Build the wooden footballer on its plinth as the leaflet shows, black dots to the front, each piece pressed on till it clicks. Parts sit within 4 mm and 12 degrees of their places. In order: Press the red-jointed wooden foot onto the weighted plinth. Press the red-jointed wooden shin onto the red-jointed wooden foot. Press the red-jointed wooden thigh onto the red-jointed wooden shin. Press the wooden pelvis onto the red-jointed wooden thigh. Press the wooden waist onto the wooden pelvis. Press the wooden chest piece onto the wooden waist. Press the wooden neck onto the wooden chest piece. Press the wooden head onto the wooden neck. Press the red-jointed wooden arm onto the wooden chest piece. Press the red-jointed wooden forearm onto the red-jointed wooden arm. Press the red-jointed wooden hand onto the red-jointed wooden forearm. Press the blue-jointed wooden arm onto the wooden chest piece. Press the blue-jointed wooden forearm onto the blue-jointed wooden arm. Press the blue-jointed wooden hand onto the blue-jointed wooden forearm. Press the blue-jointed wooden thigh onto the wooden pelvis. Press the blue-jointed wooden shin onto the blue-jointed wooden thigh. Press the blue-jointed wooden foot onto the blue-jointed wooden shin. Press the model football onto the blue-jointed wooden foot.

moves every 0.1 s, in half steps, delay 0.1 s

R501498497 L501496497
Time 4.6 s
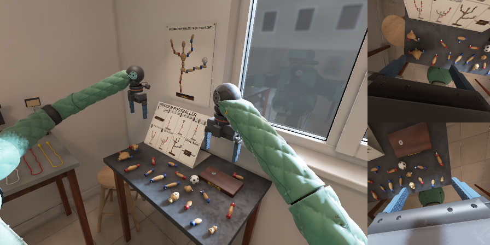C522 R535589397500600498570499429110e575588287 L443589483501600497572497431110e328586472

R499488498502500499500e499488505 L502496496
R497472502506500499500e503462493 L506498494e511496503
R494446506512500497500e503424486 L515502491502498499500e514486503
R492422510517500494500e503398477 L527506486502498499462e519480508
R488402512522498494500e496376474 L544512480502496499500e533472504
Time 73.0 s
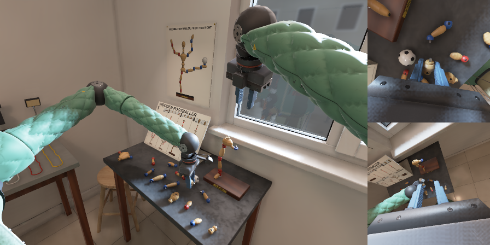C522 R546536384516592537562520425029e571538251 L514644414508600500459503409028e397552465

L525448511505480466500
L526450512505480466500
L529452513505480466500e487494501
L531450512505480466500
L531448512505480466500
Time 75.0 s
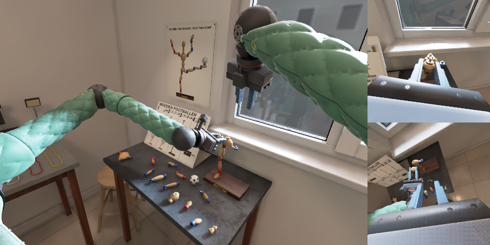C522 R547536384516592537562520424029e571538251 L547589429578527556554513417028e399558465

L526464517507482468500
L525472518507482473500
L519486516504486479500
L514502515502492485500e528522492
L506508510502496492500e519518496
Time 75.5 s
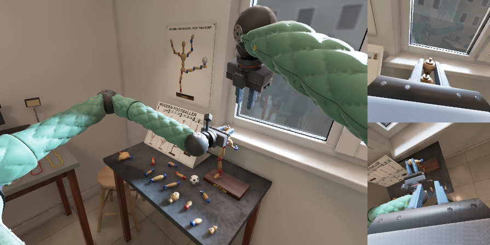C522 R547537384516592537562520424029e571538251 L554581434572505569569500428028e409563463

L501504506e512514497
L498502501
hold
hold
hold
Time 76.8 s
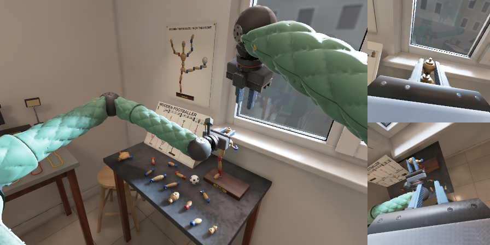C522 R547537384516592537562520424029e571538251 L556584435571501570570499429028e411565462

L497504499
hold
hold
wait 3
L498502501
L498504501
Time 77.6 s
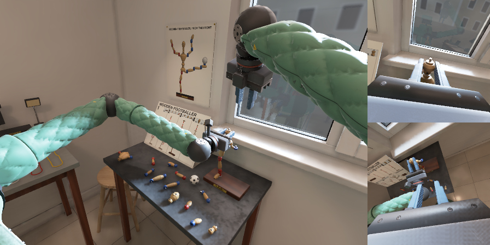C522 R547536384516592537562520424029e571538251 L556585435571501570570499429028e411566462

L497506499
L497506499
L497508499
hold
L497508502
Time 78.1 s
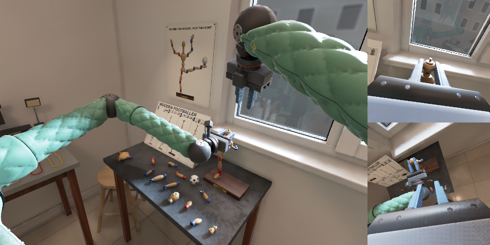C522 R546536384516592537562520425029e571538251 L556586435571500570570499429028e412567462

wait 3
L498504501
L498502501499500503515
L496500500499500503513
Le505498497
hold
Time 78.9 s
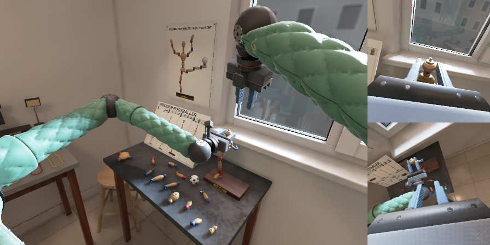C522 R547537385516592537562520424029e571538252 L556587435571501570570499429041e412568462

hold
L494496494
L489498490
L476500484498500501500
L461504481497498502500
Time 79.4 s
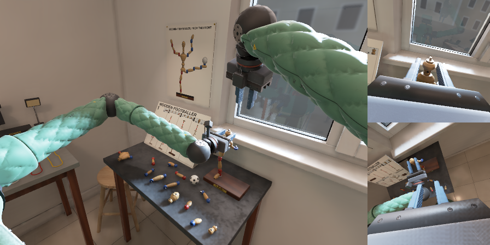C522 R547536384516592537562520424029e571538251 L555587434571501570570499429041e411566462

L438512486490498506500e470508513
L420520494485498509532e450508521
L406526514479496512500e431512525
L401536529475494517500e416514527
L400538539474494518500e408514525
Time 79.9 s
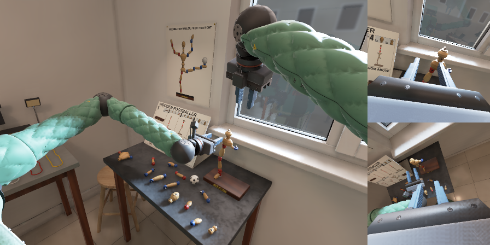C522 R546536384516592537562520425029e571538251 L537592433569514571572497430057e399567467

L396540541472496519500e396516525
L396540541472496519500e396518521
L395538539474494518500e395516516
L397540538474494518500e397516511
L399538537475496520500e400514504
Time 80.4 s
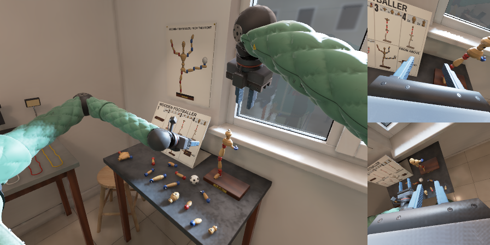C522 R546536384516592537562520424029e571538251 L511603444561543566576493435073e371570473

L396538537475496520500e393514501
L393536536474494518500e395514496
L393536536472494519500e394512491
L394536533472496519500e396512486
L394538533474496518500e398516482
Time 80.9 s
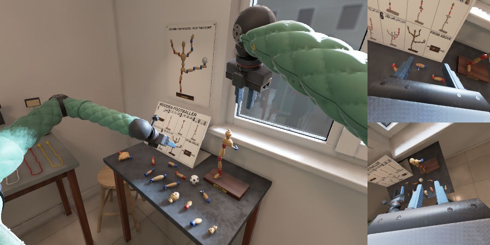C522 R546536385516592537562520424029e571538251 L483614455549568555580492440073e341573473

L391536535475494520500e403518479
L394534533473494521500e411512476
L394534533472496519500e415514472
L396532532474496518500e421516470
L392530534475494520500e423514469
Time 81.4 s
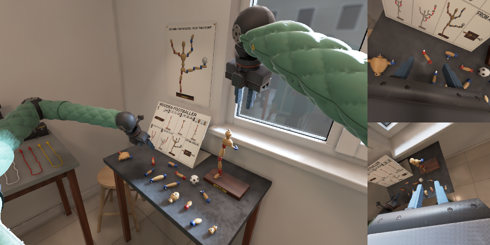C522 R546536385516592537563520424029e571538251 L454625465533587538583492445073e312576467

L391532533473494521500e428514469
L396532529474496518500
L405532524475496517500
L414534524478496518500
L438532516483496515500
